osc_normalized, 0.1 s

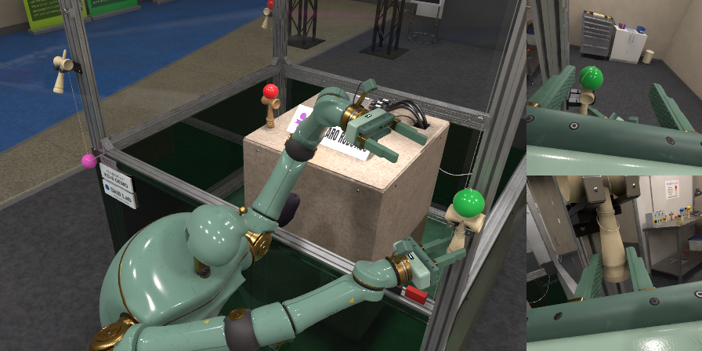R 737 303 1097, 57 80 20, 81 -58 0, 31. L 599 277 1316, 98 -17 -10, -17 -98 0, 97. Camera 881 -578 1798, -51 66 -54, 79 61 0

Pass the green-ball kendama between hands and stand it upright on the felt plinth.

[-0.001, -0.008, 0.013, -0.019, 0.003, 0.013, 0.61, 0.000, 0.000, 0.000, 0.000, 0.000, 0.000, -0.76]
